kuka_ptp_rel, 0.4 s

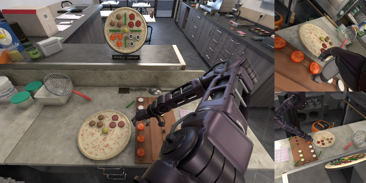R joints 26 95 -76 119 69 -8 -5, 310 -327 49, 1 0 -100, 81 59 1, 50, tips 13 8 104, 20 71 106, 6 71 105, -9 34 56, -18 33 50. Torso joints 856. Base. Head -48 44. Camera 103 -65 630, 48 -53 -70, -75 -67 0

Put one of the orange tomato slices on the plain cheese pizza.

PTP_REL {A1 -0.46, A2 -2.24, A3 -1.21, A4 -2.29, A5 -4.06, A6 1.20, A7 2.88}
GRIP(50.2)
